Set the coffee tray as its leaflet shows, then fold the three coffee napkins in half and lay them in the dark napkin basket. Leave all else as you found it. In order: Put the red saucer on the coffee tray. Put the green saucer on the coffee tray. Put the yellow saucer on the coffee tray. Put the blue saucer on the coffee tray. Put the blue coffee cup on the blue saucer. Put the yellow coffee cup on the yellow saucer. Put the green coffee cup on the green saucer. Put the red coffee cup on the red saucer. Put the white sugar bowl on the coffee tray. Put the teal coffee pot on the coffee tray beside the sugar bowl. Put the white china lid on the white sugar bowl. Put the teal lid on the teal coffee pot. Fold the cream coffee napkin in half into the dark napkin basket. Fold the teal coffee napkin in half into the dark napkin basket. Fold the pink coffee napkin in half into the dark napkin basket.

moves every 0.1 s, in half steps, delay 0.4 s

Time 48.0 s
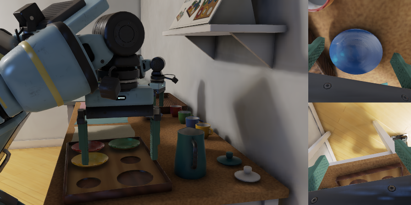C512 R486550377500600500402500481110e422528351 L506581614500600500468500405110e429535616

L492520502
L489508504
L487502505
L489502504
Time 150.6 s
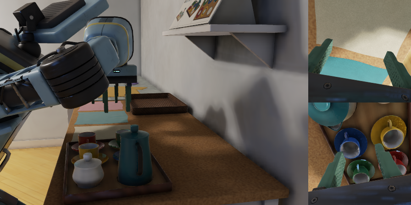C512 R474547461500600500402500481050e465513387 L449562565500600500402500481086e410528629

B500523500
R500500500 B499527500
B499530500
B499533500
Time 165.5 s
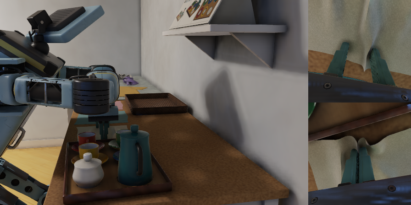C512 R453592528500600500402500481002e459533451 L444591575500600500402500481032e433542651

L500504500500500500490
hold
hold
L502506500500500500493
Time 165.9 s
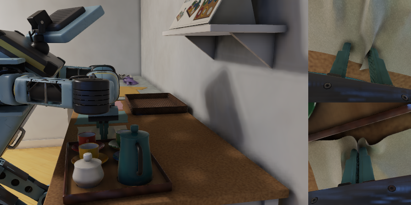C512 R453592528500600500402500481002e459533451 L444591575500600500402500481021e433542651

hold
hold
hold
L502506500500500500494
hold
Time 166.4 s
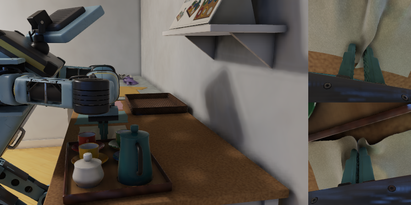C512 R453592528500600500402500481002e459533451 L444591575500600500402500481015e433542651

L500506502
hold
L500506502500500500495
hold
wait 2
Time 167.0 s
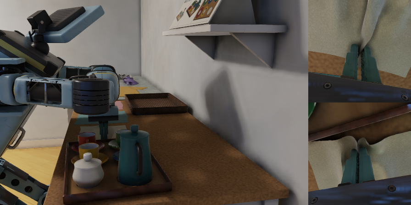C512 R453592528500600500402500481002e459533451 L444591575500600500402500481008e433542651

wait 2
R500494500 L500496502
R500484500 L502486502
R500474500 L502476500
R502470500 L502470500
R504464501 L504464499
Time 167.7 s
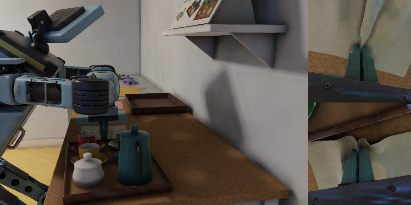C512 R453592528500600500402500481002e459533451 L444591575500600500402500481002e433542651

R509460502 L508460498
R511456502e498470502 L510454500e504468497
R513452502 L513450502e502468500
R513450502 L515448503e500466500
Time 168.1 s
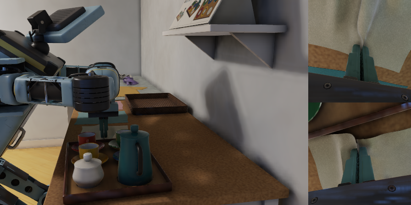C512 R453587528500600500402500481002e459531451 L444587575500600500402500481002e433539651

R515450501 L515450503
R515450501 L515450503
R515450501 L515450503e498462500
R517452503 L517450503e494444501
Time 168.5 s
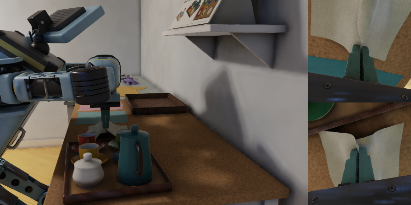C512 R455576529500600500402500481002e458524452 L447576575500600500402500481002e434531650

R519452504 L517450505e495452497
R517452505 L517452505e496466499
R517456503 L517454505e493462497
R515462501 L515458503e491456498
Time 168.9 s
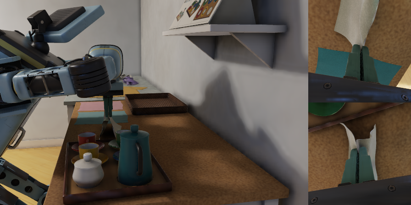C512 R458566529500600500402500481002e458520452 L449566576500600500402500481002e434526650

R508472500 L508470500e493468497
R504484501 L504484499e496482499
Le498494500
hold
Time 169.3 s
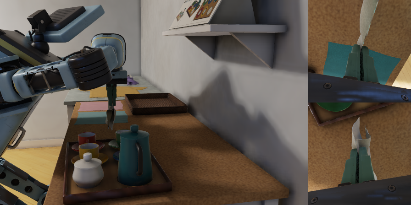C512 R462555530500600500402500481002e458514454 L454554577500600500402500481002e432514649

R500500500
hold
hold
L502500502
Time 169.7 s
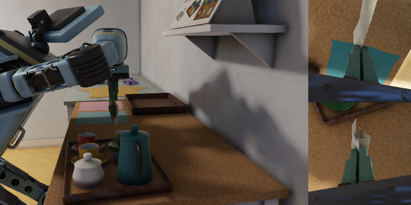C512 R463552530500600500402500481002e458513455 L454551577500600500402500481002e432511649

hold
hold
hold
hold
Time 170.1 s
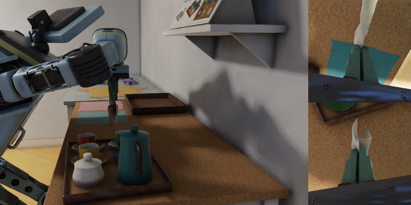C512 R463552530500600500402500481002e458513455 L454551577500600500402500481002e432511649

hold
hold
hold
hold
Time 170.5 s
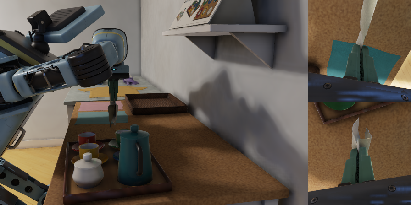C512 R463552530500600500402500481002e458513455 L455551577500600500402500481002e432511649

hold
hold
hold
hold
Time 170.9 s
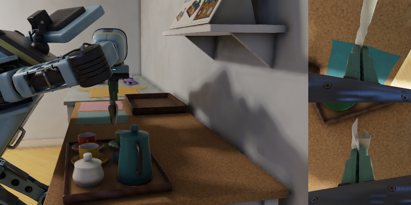C512 R463552530500600500402500481002e458513455 L455551577500600500402500481002e432512649

hold
hold
hold
hold
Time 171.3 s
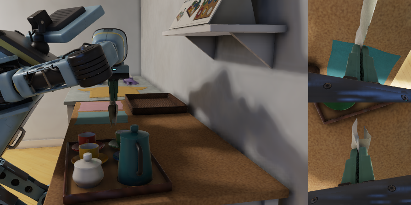C512 R463552530500600500402500481002e458513455 L455551577500600500402500481002e432512649

hold
hold
hold
hold
B500503500
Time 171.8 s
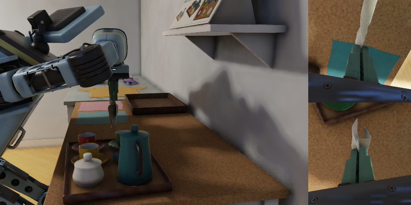C512 R463552530500600500402500481002e458513455 L455551577500600500402500481002e432512649

B500507500
B501510500
B501513500
B501516500
B501519500
B502522500
B502525500
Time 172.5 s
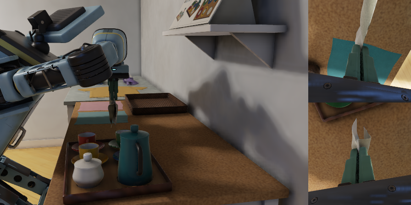C512 R463552533500600500402500481002e457513459 L454551580500600500402500481002e431511653

B502527500
B502529500
B502531500
B502533499
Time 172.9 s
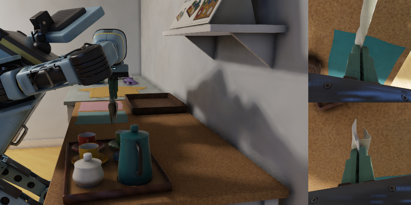C512 R462552542500600500402500481002e456513468 L453551589500600500402500481002e430511662

B502535499
B502537500
B502538500
B502538500
